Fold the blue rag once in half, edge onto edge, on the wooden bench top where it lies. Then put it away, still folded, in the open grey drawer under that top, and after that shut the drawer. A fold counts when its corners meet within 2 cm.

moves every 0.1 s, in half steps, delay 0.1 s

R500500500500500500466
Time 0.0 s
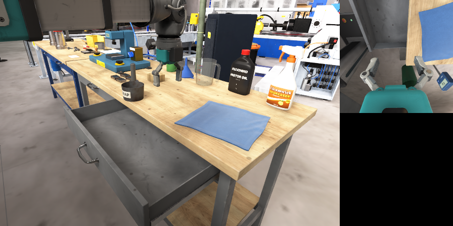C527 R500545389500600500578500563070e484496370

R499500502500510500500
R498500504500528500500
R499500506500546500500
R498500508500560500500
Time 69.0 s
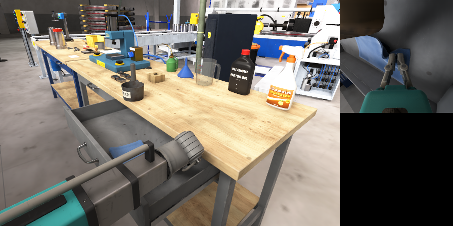C527 R501621384474583549553555435003e494580344

R507528486473500479500
R501526494470500475500
R496522500470500475500
R491516504472500476500
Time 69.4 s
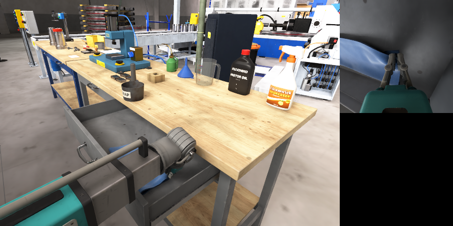C527 R502626382489594532560532427003e490580348

R492512507473500479500
R493508505473500479500
R495504504475500480500
R496502503484500487500
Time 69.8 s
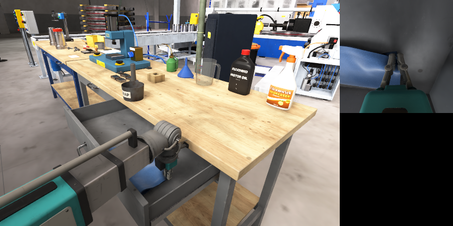C527 R500628383505599512564506423003e482580357

R500500500494500494500
R506500497
R510500494
R515500492
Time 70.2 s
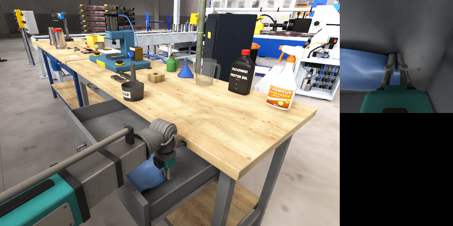C527 R501628383509599507564499423003e480580360

R516500491
R516500491
R514500491
R509500496
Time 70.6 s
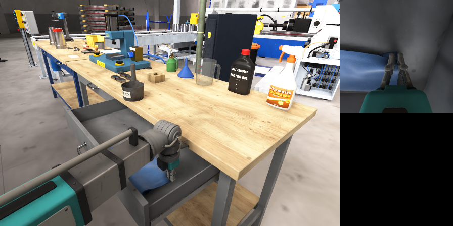C527 R504628381509599507564500423003e483580359

hold
hold
R503500499500500500509
R504500497500500500511
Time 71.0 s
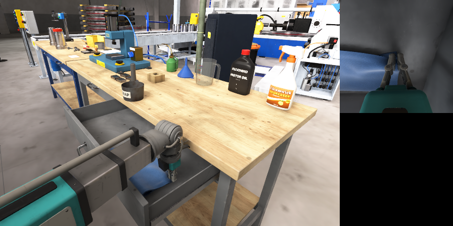C527 R504628380509599507564500423003e484580359

R505500496
R504500497504500502500
R504500497518500514500
R505494496533500527500
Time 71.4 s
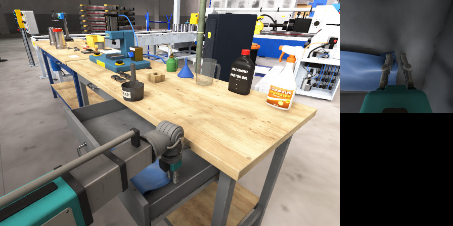C527 R505628380507599509564502423014e484580358

R506486494538500531500
R505478496538500531500
R500472500536500530500
R496468503533500527500
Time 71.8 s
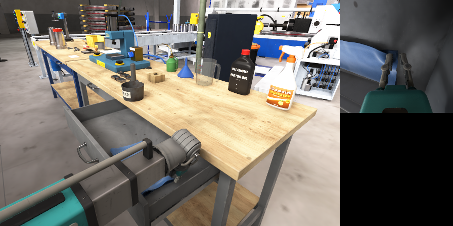C527 R506625379486592535559537428014e493580347

R494472508527500521500
R493476510520500517500
R494486508511500510500
hold
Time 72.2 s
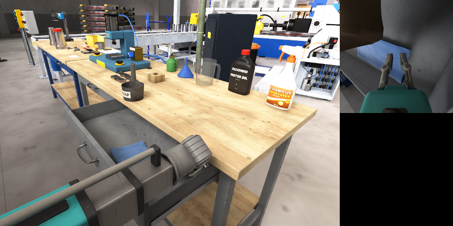C527 R505620380473581551552557437014e498580340

hold
hold
R500496500
R500486500e500486500
R500472500e500472500
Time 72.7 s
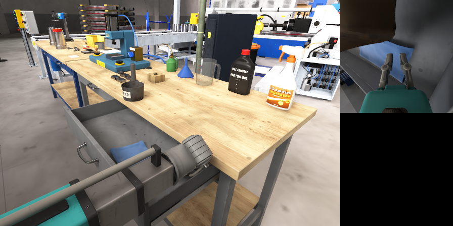C527 R504619381472581552552558437014e498580340

R500458500e501462498
R500446500e502456496
R500440500e503454495
R500442500e502456496
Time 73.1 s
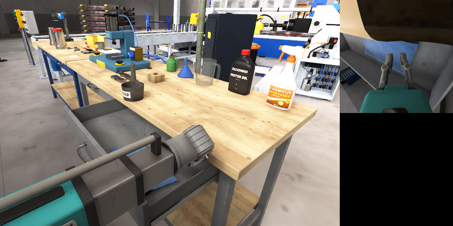C527 R504610381472580552551559437014e498572340

R500444500e501456498
R500446500e500456500
R500448500e500456500
R500446500e500456500
